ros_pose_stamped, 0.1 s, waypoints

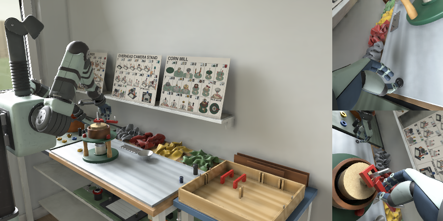R 474 38 229, 9 -11 -99, 84 54 2, 10, tips 14 28 104, 21 51 105, 6 51 105, -8 36 47. L 562 347 47, 0 0 -100, -71 70 -1, 16, tips 13 -25 105, 20 -54 106, 5 -53 106, -8 -34 56. Base. Camera -375 -1211 657, 70 66 -25, 68 -73 -1
right_pose: {position: {x: 0.4742, y: 0.0376, z: 0.2286}, orientation: {x: 0.478, y: 0.875, z: -0.028, w: 0.067}}
right_gripper: {position: 0.0102}
right_thumb: {thumb_x: 0.0138, thumb_y: 0.0279, thumb_z: 0.1037}
right_index: {index_x: 0.0206, index_y: 0.0508, index_z: 0.1050}
right_middle: {middle_x: 0.0056, middle_y: 0.0505, middle_z: 0.1049}
right_ring: {ring_x: -0.0083, ring_y: 0.0359, ring_z: 0.0472}
left_pose: {position: {x: 0.5624, y: 0.3466, z: 0.0475}, orientation: {x: -0.385, y: 0.923, z: -0.003, w: 0.000}}
left_gripper: {position: 0.0159}
left_thumb: {thumb_x: 0.0126, thumb_y: -0.0250, thumb_z: 0.1050}
left_index: {index_x: 0.0195, index_y: -0.0537, index_z: 0.1056}
left_middle: {middle_x: 0.0049, middle_y: -0.0533, middle_z: 0.1056}
left_ring: {ring_x: -0.0084, ring_y: -0.0340, ring_z: 0.0556}
base: {forward: 0.0000, left: 0.0000, turn_left: 0.000}

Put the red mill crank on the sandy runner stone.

right_pose: {position: {x: 0.4749, y: 0.0370, z: 0.2254}, orientation: {x: 0.478, y: 0.875, z: -0.028, w: 0.067}}
right_gripper: {position: 0.0000}
right_thumb: {thumb_x: 0.0164, thumb_y: 0.0488, thumb_z: 0.0947}
right_index: {index_x: 0.0186, index_y: 0.0404, index_z: 0.1010}
right_middle: {middle_x: 0.0050, middle_y: 0.0394, middle_z: 0.0998}
right_ring: {ring_x: -0.0083, ring_y: 0.0350, ring_z: 0.0470}
left_pose: {position: {x: 0.5623, y: 0.3462, z: 0.0477}, orientation: {x: -0.385, y: 0.923, z: -0.002, w: 0.000}}
left_gripper: {position: 0.0162}
left_thumb: {thumb_x: 0.0126, thumb_y: -0.0241, thumb_z: 0.1047}
left_index: {index_x: 0.0195, index_y: -0.0539, index_z: 0.1057}
left_middle: {middle_x: 0.0049, middle_y: -0.0534, middle_z: 0.1057}
left_ring: {ring_x: -0.0082, ring_y: -0.0336, ring_z: 0.0546}
base: {forward: 0.0001, left: 0.0000, turn_left: 0.000}
